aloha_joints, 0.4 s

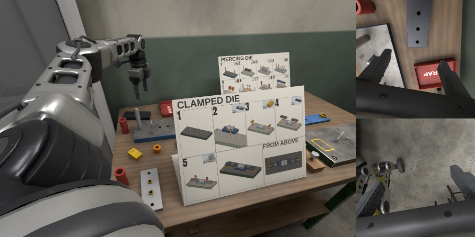R joints 101 -7 62 102 72 115 78, 305 -460 311, 0 0 -100, 0 -100 0, 110. L joints 114 73 -125 40 103 -88 96, 368 685 142, -1 0 -100, 76 65 -1, 78. Torso joints 422. Base. Head 52 36. Camera 94 69 462, 50 64 -58, 79 -62 0
[1.996, 1.283, -2.175, 0.706, 1.793, -1.541, 1.668, 0.71, 1.761, -0.121, 1.089, 1.783, 1.252, 2.010, 1.361, 1.00, 0.422, 0.000, 0.000, 0.000, 0.904, 0.621]

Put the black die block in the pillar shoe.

[1.823, 1.292, -2.155, 0.717, 1.880, -1.402, 1.849, 0.71, 1.760, -0.121, 1.089, 1.783, 1.253, 2.010, 1.361, 1.00, 0.422, 0.000, 0.000, 0.000, 0.903, 0.621]
